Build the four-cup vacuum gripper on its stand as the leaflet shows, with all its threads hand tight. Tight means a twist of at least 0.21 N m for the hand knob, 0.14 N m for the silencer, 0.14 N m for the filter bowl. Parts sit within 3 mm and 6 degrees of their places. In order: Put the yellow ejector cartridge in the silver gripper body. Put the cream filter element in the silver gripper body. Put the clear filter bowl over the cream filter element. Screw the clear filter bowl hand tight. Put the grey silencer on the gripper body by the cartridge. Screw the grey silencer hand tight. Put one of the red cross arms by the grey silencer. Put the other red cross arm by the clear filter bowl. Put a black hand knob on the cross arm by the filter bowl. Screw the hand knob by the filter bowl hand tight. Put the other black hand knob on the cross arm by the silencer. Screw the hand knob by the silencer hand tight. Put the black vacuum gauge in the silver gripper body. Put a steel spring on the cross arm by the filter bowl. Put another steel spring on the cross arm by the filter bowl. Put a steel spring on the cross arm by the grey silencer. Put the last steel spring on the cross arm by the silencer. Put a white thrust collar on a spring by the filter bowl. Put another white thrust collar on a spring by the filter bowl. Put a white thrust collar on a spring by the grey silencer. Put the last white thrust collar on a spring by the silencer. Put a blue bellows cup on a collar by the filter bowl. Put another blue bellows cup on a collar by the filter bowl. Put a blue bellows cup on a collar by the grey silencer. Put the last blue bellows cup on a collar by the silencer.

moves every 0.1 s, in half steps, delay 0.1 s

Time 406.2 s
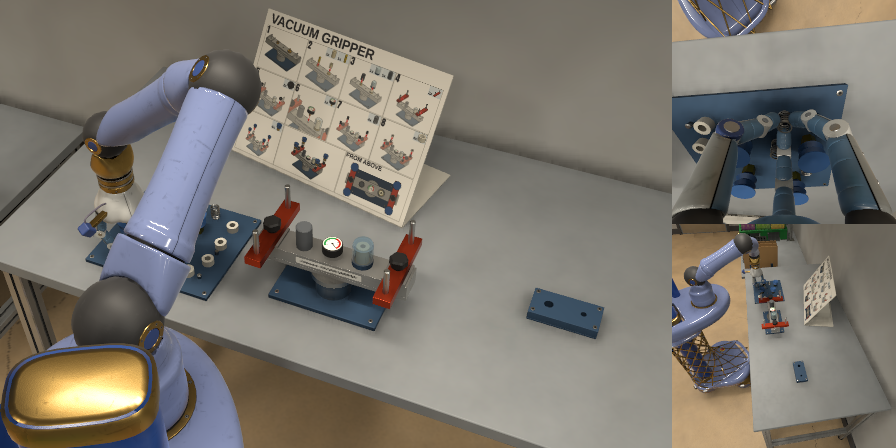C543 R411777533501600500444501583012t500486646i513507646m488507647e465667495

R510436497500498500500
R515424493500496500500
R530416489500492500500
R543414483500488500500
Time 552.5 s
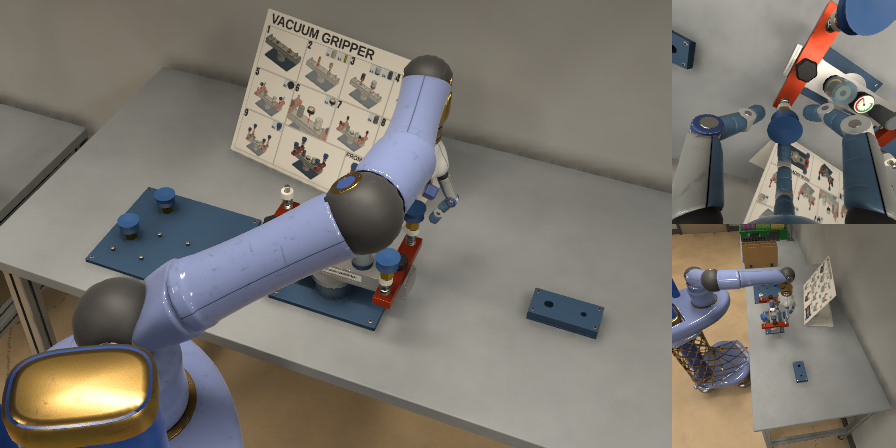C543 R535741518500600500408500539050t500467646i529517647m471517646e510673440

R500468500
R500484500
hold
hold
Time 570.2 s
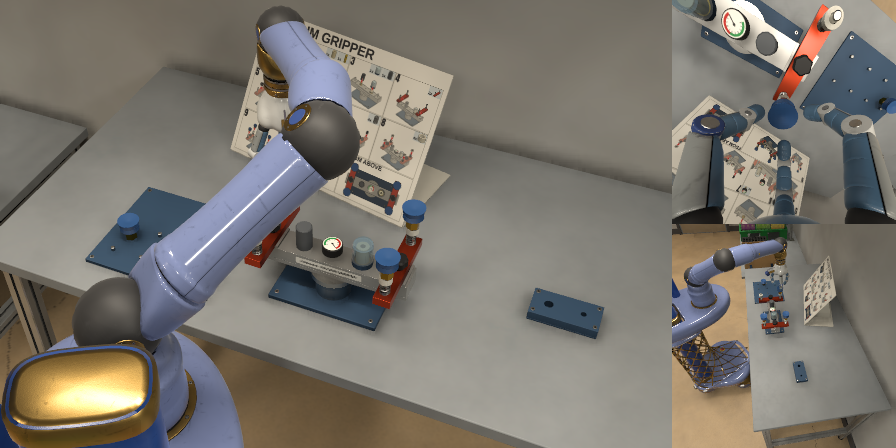C543 R480734541501600500408500539050t500467647i529517646m471517647e497662461

R420500505
R409502504
R406506506
R406510508
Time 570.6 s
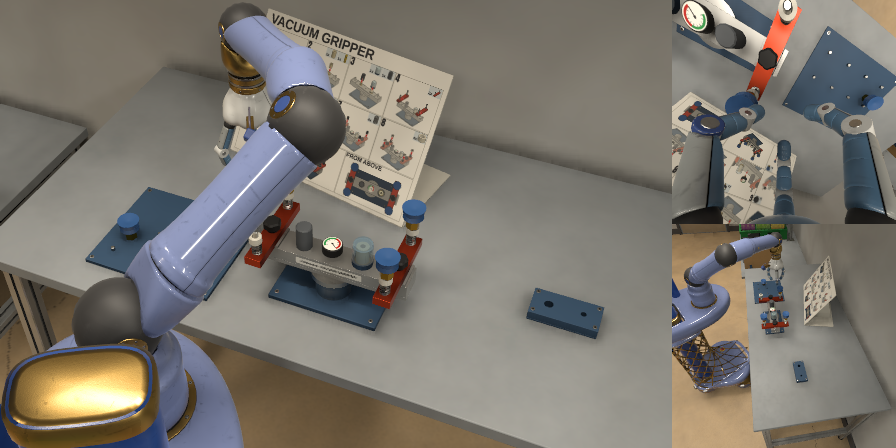C543 R465734542501600500408501539050t500467647i529517646m471517647e492660465

R408516507
R410522506
R411528508
R411536510
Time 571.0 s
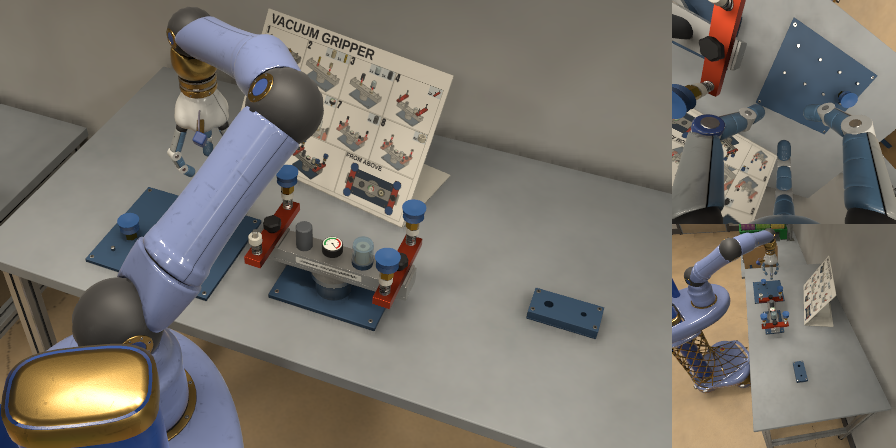C543 R445738544501600500408501539050t500467647i529517646m471517647e485659473

R414540512
R417538510
R417540508
R421544507
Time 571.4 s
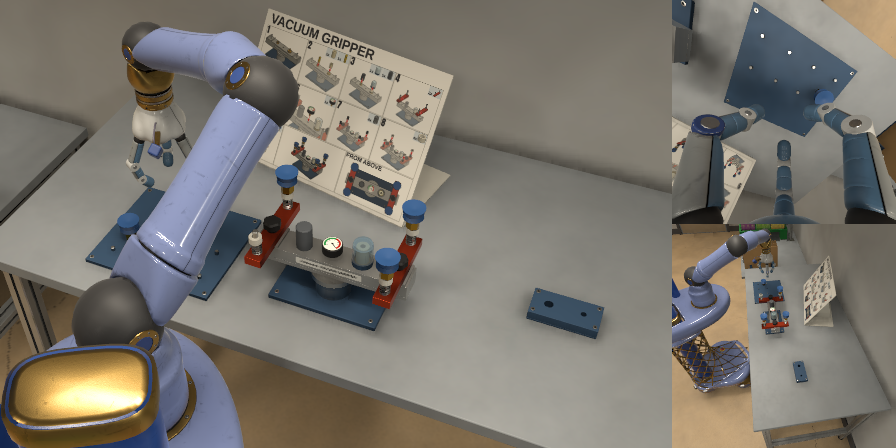C543 R427746546501600500408501539050t500467647i529517646m471517647e477662484

R425552508
R431560506
R453568504
R477566499
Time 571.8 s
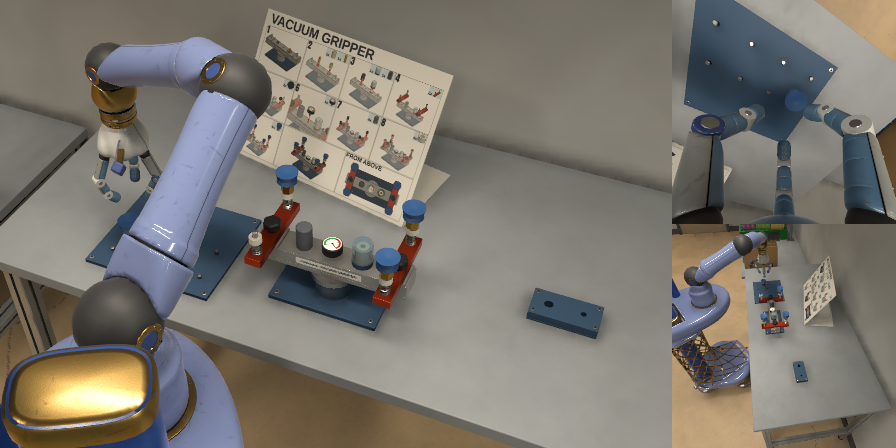C543 R410757547501600500408501539050t500467647i529517646m471517647e467668494

R491550498
R498532499
R499514498
hold
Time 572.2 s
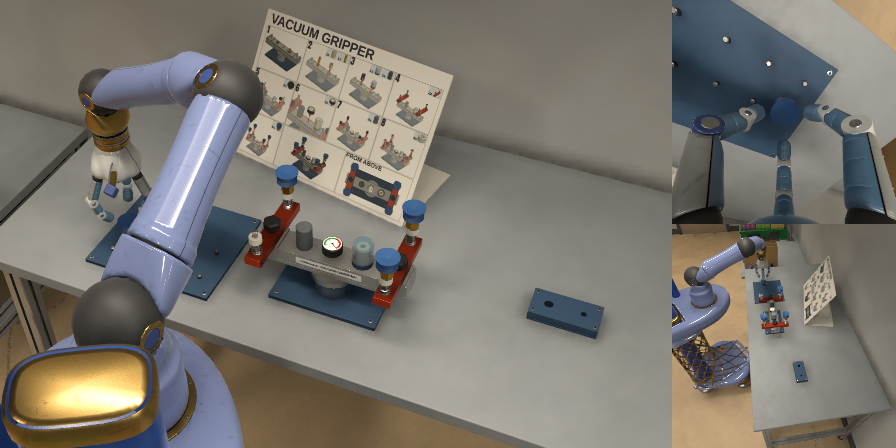C543 R407768547501600500408501539050t500467647i529517646m471517647e465673499

hold
hold
R500500500
R500502500
R500504500
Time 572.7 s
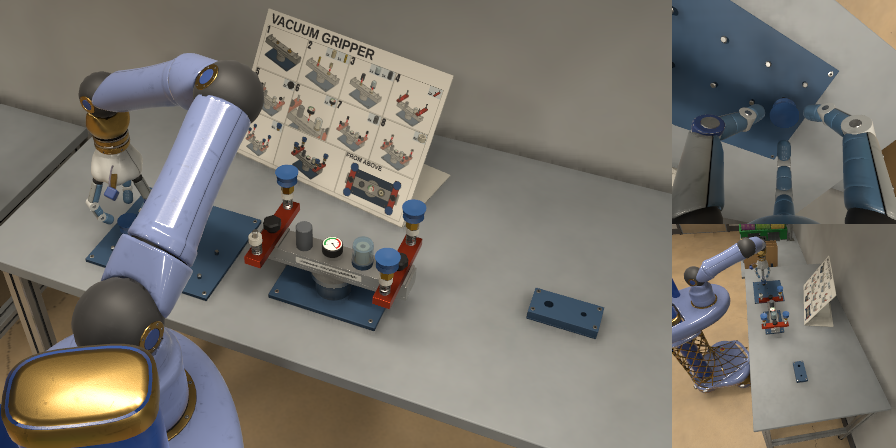C543 R407768547500600500408500539050t500467647i529517646m471517647e465673499

R500508500
R500510500
R500510500
R500510500
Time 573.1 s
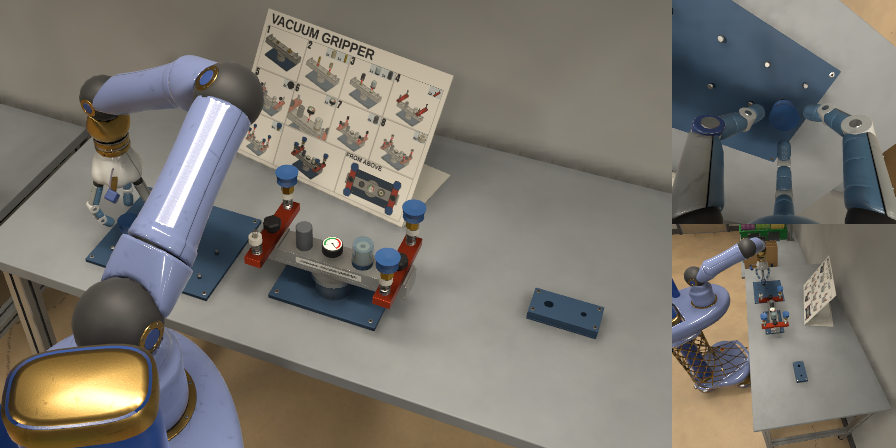C543 R407770547500600500408500539050t500467647i529517646m471517647e465674499

R500510500
R500510500
R500512500
R500512500
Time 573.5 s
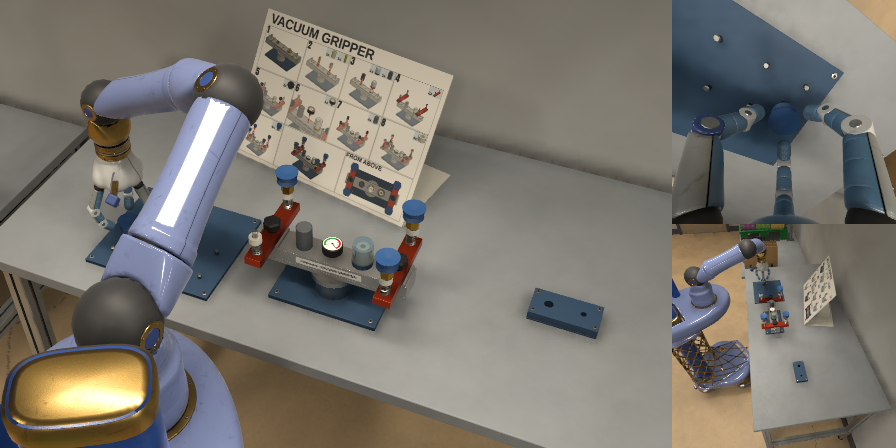C543 R407773547501600500408500539050t500467647i529517646m471517647e465675500

R500510500
R500510500
R500510500
R500512500
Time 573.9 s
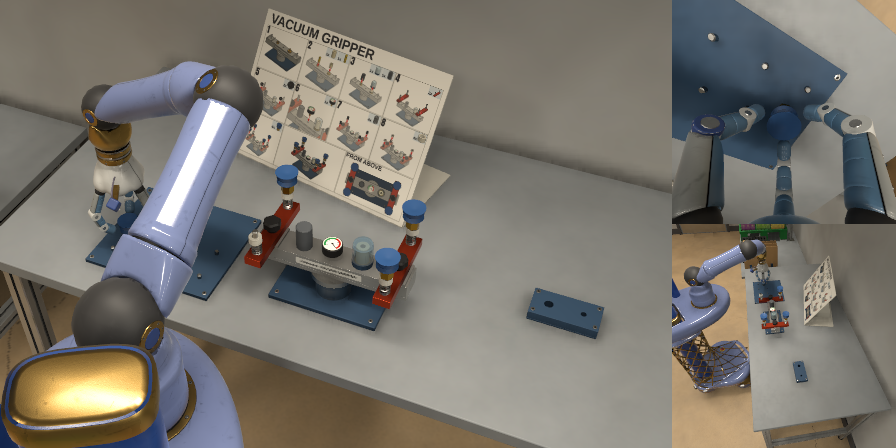C543 R407775547500600500408500539050t500467647i529517646m471517647e465676501

R500510500
R502508499
hold
R500502500
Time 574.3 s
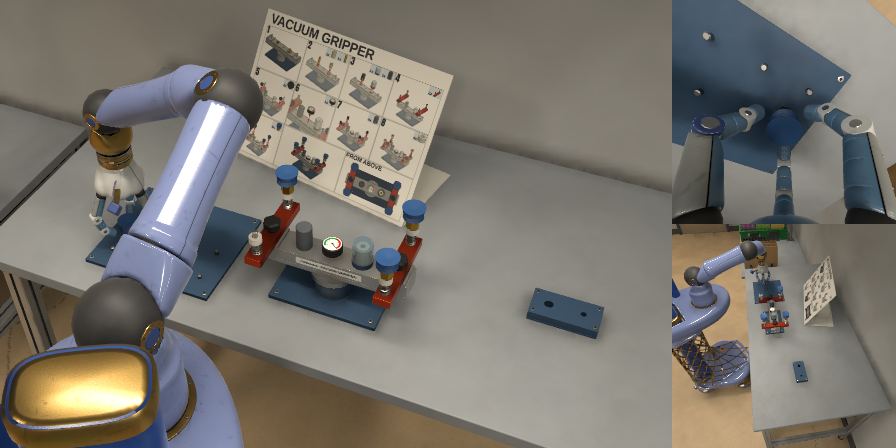C543 R407777547500600500408500539050t500467647i529517646m471517647e465677501

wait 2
Rt500502500i499500500m501499500
Rt500506500i496498500m504498500
hold
Rt500506500i496497500m504498500
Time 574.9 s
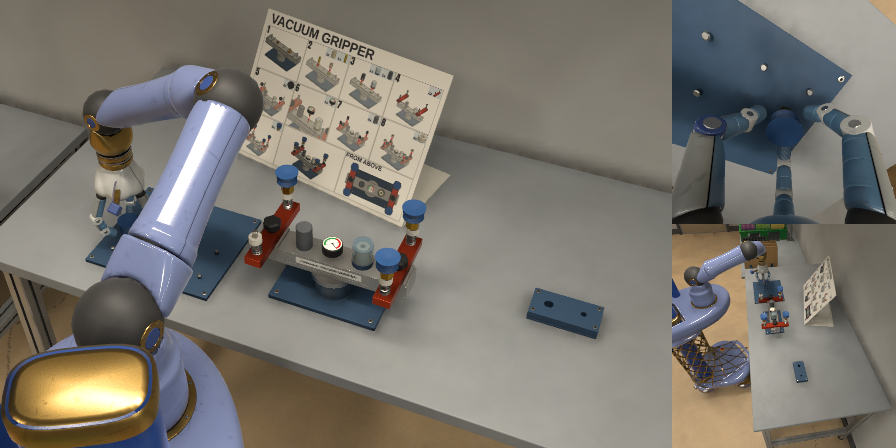C543 R407777547500600500408500539045t500470647i527516646m473516647e465678501

Rt500506500i496497500m504497500
Rt500506500i496497500m504497500
Rt500506500i496498500m504497500
Rt500506500i496498500m504498500
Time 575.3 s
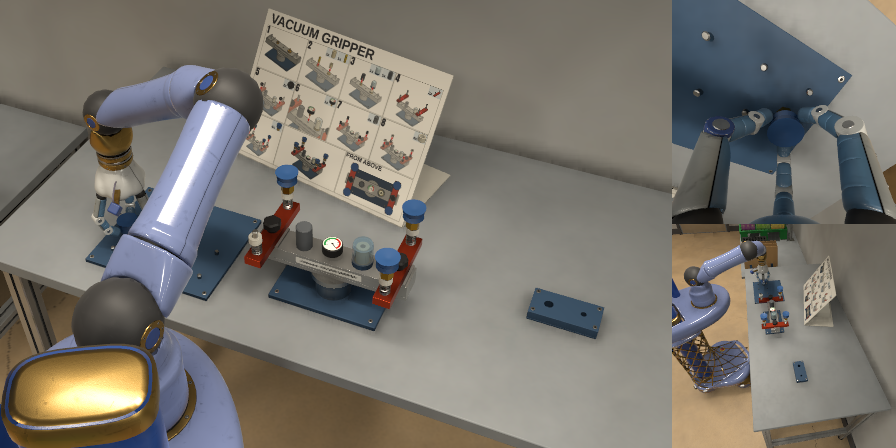C543 R407777547500600500408500539034t500477647i523513647m477513647e465678501

Rt500502500i499500500m501500500
Rt500506497i493495497m507496497
Rt500511495i487492494m513492494
Rt500514493i483489491m517490491
hold
Ri484490492m516491492
